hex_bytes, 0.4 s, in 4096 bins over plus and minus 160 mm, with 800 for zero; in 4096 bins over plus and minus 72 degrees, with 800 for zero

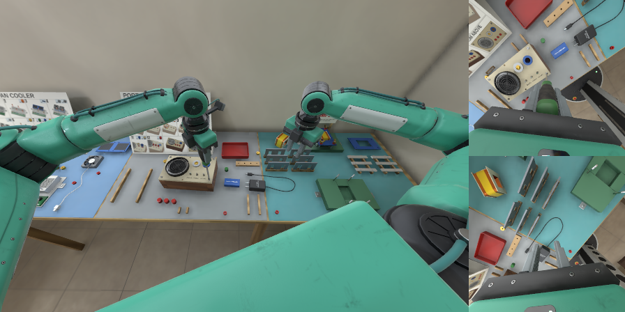R 221 425 397, 0 100 -1, 64 0 -77, 30. L -99 389 341, 1 100 2, 64 1 -76, 29. Base. Head -20 49. Camera 614, 0 75 66, 100 0 0

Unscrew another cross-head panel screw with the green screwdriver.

800800800800800800BA47F87E77FE8137FD2B2FFF800800800800800
